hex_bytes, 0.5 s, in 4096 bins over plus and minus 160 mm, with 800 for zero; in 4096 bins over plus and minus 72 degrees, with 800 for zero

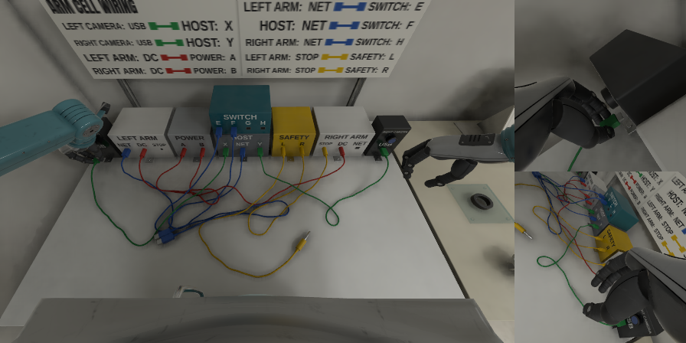R 359 373 244, 0 100 0, -77 0 64, 28, tips 16 25 124, 24 68 125, 7 69 125. L -507 498 395, -1 99 15, 100 0 3, 11, tips 15 -34 124, 24 -60 126, 7 -61 125. Base. Head 0 55. Camera 547, 0 82 57, 100 0 0

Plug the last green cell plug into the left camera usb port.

800800800800800800B6E8008008008008008008008008008B780B81D8107B67F2FFF800800800800800800800800800800800800800800
